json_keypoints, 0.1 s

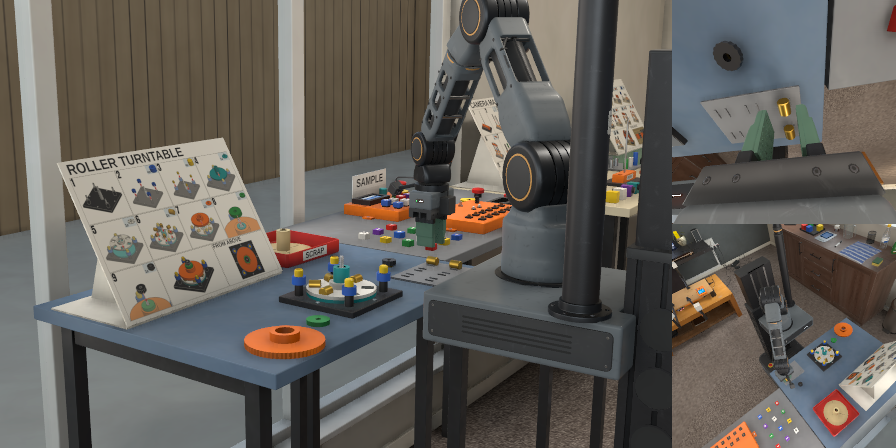R 393 -232 60, -1 1 -100, -3 -100 -1, 30. Base. Camera -470 1409 496, 54 -81 -22, -83 -56 0
{"arm": {"points": [393.6, -232.7, 179.5, 393.3, -206.5, 59.8, 391.9, -256.9, 59.4]}, "base": [0.0, 0.0, 0.000]}

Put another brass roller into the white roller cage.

{"arm": {"points": [393.1, -232.1, 170.3, 393.1, -206.8, 50.3, 391.9, -257.2, 50.2]}}
